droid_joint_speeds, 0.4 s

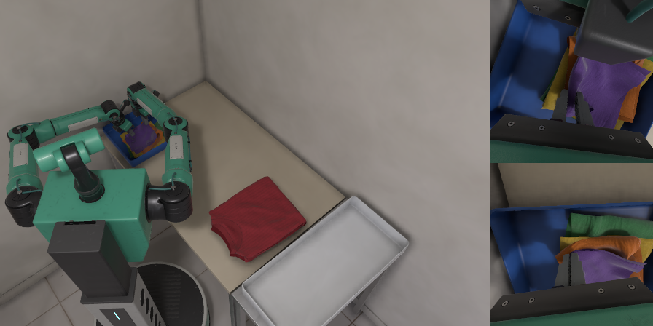R joints 80 -2 -87 36 -98 84 82, 769 -3 54, 0 0 -100, -70 -72 0, 2. L joints 80 25 -93 81 -102 65 -161, 698 62 54, 20 -20 -96, -64 -77 3, 14. Torso joints 639. Base. Camera -671 -460 1543, 61 -2 -79, -3 -100 0

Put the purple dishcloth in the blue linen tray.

[0.00, -0.02, 0.00, -0.04, 0.00, -0.01, -0.02, 0.99, 0.00, 0.00, 0.00, -0.01, 0.00, 0.00, -0.01, 0.94, 0.000, 0.000, 0.000, 0.000]
